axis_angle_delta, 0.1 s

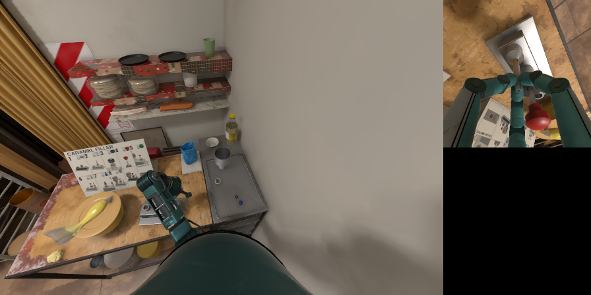R 416 246 1016, -1 17 -99, -62 77 14, 6, tips 0 -10 151, 10 6 152, -10 6 153. Base. Head 0 48. Camera 109 0 1733, 67 0 -74, 0 -100 0

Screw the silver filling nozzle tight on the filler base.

position: -0.1 0.0 0.1; rotation: 0.11 -0.11 0.99 4.6; gripper: 0.6; thumb: 0.0 -0.1 0.0; index: 0.1 0.0 0.0; middle: -0.1 0.0 0.0
